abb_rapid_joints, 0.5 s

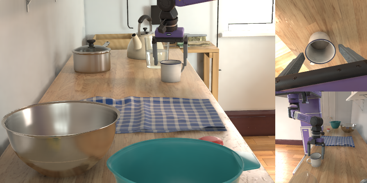R joints -20 82 -97 43 -104 76 -101, 894 437 78, 24 -5 -97, 22 98 0, 108. Torso joints 543. Camera -946 603 424, 97 -2 -25, -2 -100 -2
MoveAbsJ [-20.5,82.1,-97.0,42.7,-104.1,76.3,-100.6], vmax, fine, tool0;
g_MoveTo 108.0;
Set_torso [542.7];

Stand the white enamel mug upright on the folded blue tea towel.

MoveAbsJ [-22.2,78.6,-98.1,38.4,-104.9,72.1,-102.8], vmax, fine, tool0;
g_MoveTo 70.0;
